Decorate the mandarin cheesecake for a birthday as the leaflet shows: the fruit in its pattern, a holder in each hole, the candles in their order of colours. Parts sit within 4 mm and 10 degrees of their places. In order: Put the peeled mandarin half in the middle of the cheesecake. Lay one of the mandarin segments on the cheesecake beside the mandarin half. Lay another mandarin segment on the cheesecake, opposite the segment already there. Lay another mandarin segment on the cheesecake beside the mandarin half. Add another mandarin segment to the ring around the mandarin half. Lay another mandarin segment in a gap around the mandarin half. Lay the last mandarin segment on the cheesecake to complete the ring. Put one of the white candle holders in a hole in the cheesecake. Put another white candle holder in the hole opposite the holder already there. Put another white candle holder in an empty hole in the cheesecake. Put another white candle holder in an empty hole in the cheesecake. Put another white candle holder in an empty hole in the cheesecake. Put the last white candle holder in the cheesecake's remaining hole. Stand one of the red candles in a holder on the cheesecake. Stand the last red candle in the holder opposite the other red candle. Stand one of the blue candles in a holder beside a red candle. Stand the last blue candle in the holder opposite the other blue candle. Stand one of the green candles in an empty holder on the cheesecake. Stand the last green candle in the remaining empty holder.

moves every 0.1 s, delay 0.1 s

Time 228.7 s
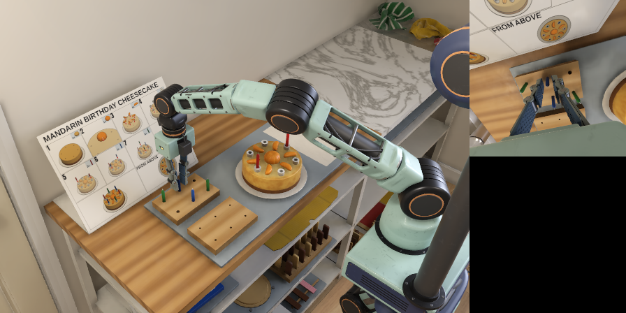C541 R461735500501600499569500572023e531639453

R500500500500500500477
hold
hold
hold
hold
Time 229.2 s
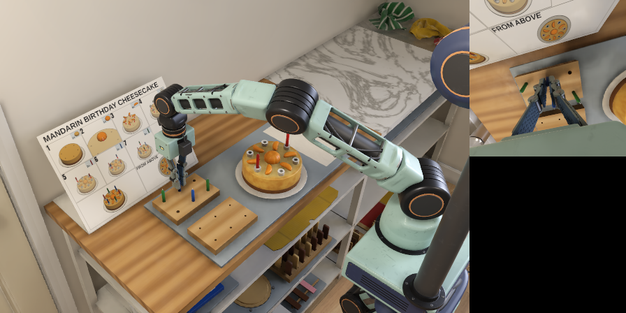C541 R461735500501600499569500572008e531639453

hold
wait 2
R500496500
R500493500
R499488500
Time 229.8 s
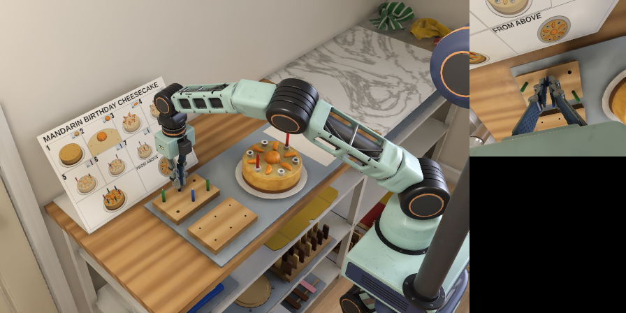C541 R461734500501600499569500572008e531639453

R499483500
R500476500
R500471501
R501466499
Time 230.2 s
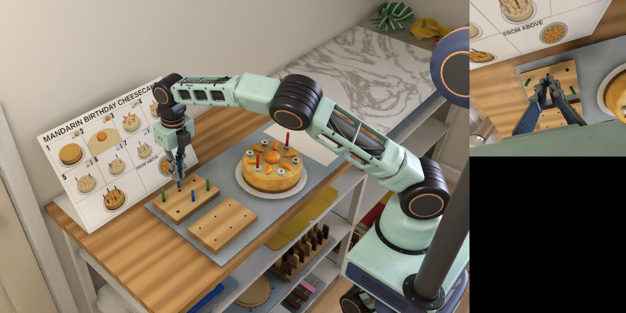C541 R461726500501600499569500572008e532636453

R502463499e506491498
R507461503e508489499
R513465509e511486502
R524478517e514483504
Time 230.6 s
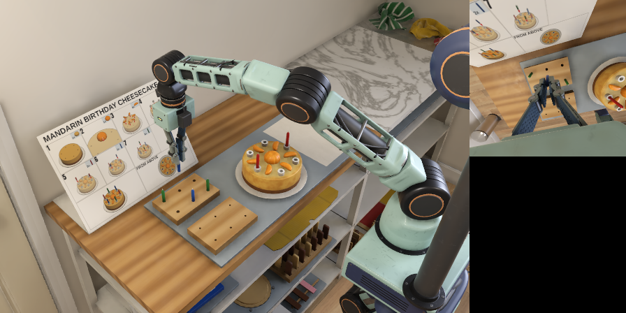C541 R463710501501600499569500572008e536632453

R533492522e517481504
R538498524e519481504
R539499525e518482504
R539500525e517485505
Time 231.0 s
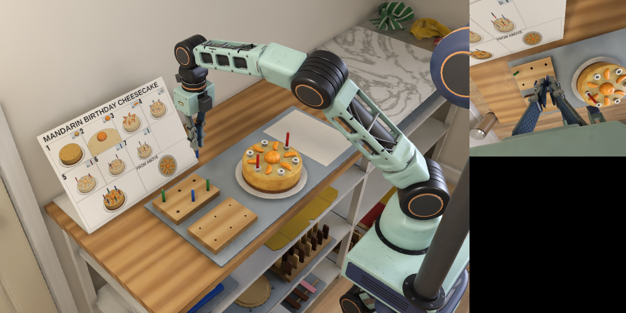C541 R478706510501600499569500572008e543623454

R538500524e516487506
R538500524e516488506
R538499524e515489507
R538499523
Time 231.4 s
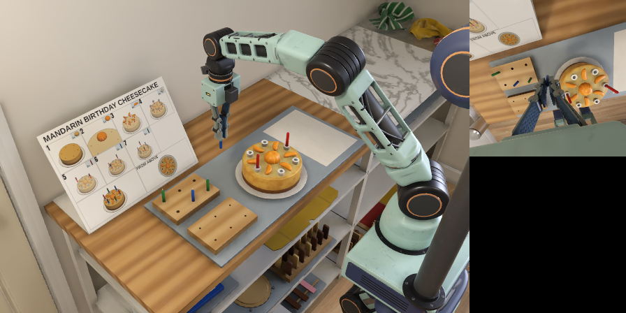C541 R492706520501600499569500572008e551617457

R536499522
R534500521
R532501520
R529500518
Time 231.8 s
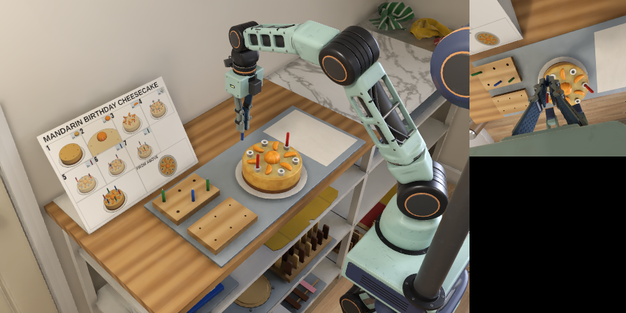C541 R510706530501600499569500572008e557613460

R528500517
R525502515
R521505513
R517509510
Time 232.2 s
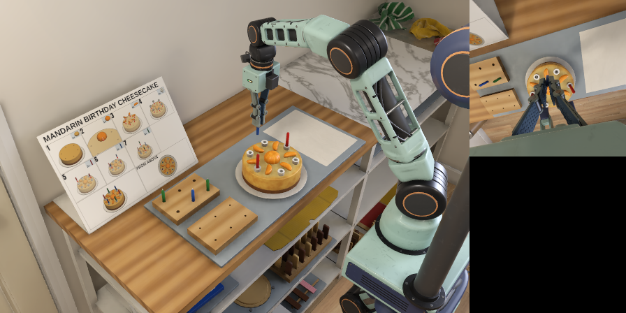C541 R521706537501600499569500572008e562611463

R512512507
R507514505
R503514503
R501512501e494504501
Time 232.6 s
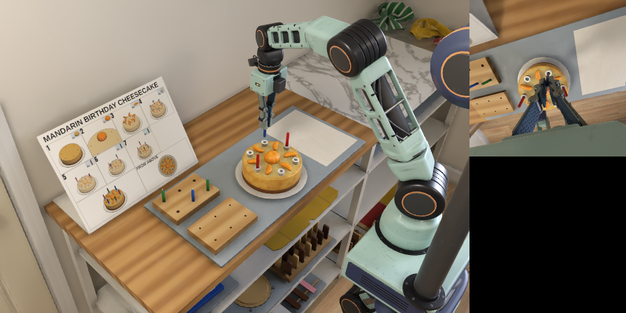C541 R526711540501600499569500572008e562612466

R501510500
R501508500
R500505500
hold
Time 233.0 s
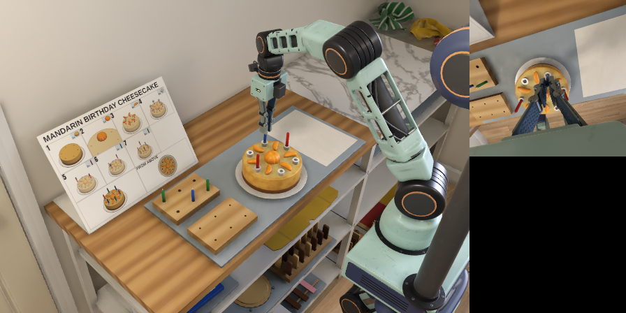C541 R526716541501600499569500572008e560613466

R500500500
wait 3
R500501500
R500502501
R499503501
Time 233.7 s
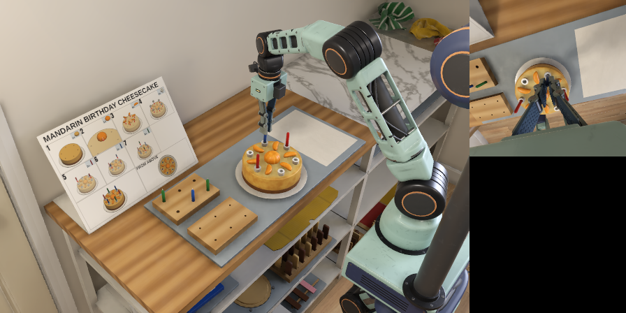C541 R526716540501600499569500572008e560613466

R499504500
R500504500
R500504500
R500503500
